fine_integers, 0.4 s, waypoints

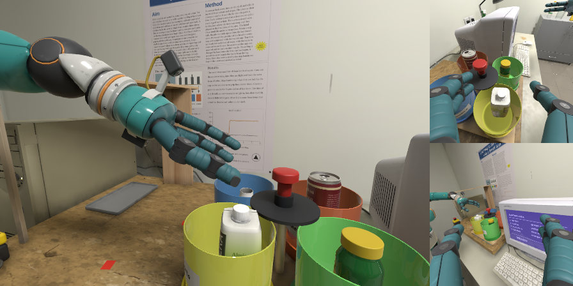R 346 -343 304, 54 84 -7, 83 -55 -13, 126, tips 0 -75 146, 12 74 147, -12 74 147. L 395 167 240, 41 -77 -48, -88 -47 0, 98, tips 0 59 146, 12 -57 147, -12 -57 147. Base. Head 33 10. Camera 186 50 303, 83 53 -18, 54 -84 0
34606,-34324,30389,-17113,-7845,-14796,12610,0,-7489,14559,1152,7364,14673,-1152,7365,14673,39469,16654,23972,19975,-11961,11821,9834,0,5863,14584,1152,-5684,14686,-1152,-5678,14696,0,0,0,5734,1783

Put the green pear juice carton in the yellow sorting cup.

34592,-34296,30374,-17124,-7847,-14788,12610,0,-7487,14559,1151,7361,14675,-1152,7361,14675,37475,20011,29589,19794,-11973,11871,10016,0,5958,14572,1152,-5794,14670,-1151,-5787,14680,-12,-37,-1,5731,1803
